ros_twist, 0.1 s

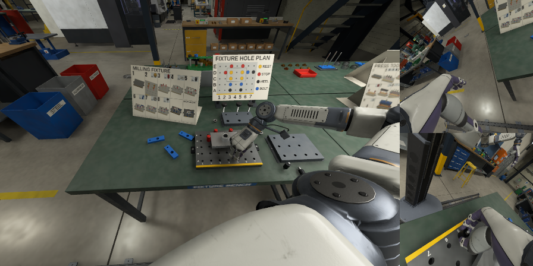R 337 -346 908, -2 7 -100, -8 99 7, 12, tips 15 33 124, 24 60 126, 6 60 125, -10 43 56, -22 42 51. L 412 464 1136, 0 0 -100, -100 0 0, 96, tips 15 12 123, 21 -106 124, 4 -106 125, -13 -107 122, -28 -104 102. Base. Head -28 47. Camera 121 -37 1416, 61 -32 -73, -47 -88 0

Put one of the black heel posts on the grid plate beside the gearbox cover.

right_twist: {linear: {x: 0.000, y: 0.000, z: 0.000}, angular: {x: 0.00, y: 0.00, z: 0.00}}
right_gripper: {position: 0.014}
right_thumb: {thumb_x: -0.010, thumb_y: -0.021, thumb_z: 0.000}
right_index: {index_x: 0.000, index_y: 0.032, index_z: 0.001}
right_middle: {middle_x: 0.000, middle_y: 0.031, middle_z: 0.001}
right_ring: {ring_x: 0.000, ring_y: 0.000, ring_z: 0.000}
right_little: {little_x: 0.000, little_y: 0.000, little_z: 0.000}
left_twist: {linear: {x: 0.000, y: 0.000, z: 0.000}, angular: {x: 0.00, y: 0.00, z: 0.00}}
left_gripper: {position: 0.096}
left_thumb: {thumb_x: 0.000, thumb_y: 0.000, thumb_z: 0.000}
left_index: {index_x: 0.000, index_y: 0.000, index_z: 0.000}
left_middle: {middle_x: 0.000, middle_y: 0.000, middle_z: 0.000}
left_ring: {ring_x: 0.000, ring_y: 0.000, ring_z: 0.000}
left_little: {little_x: 0.000, little_y: 0.000, little_z: 0.000}
cmd_vel: {linear: {x: 0.000, y: 0.000}, angular: {z: 0.00}}
head: {pan: 0.00, tilt: 0.00}
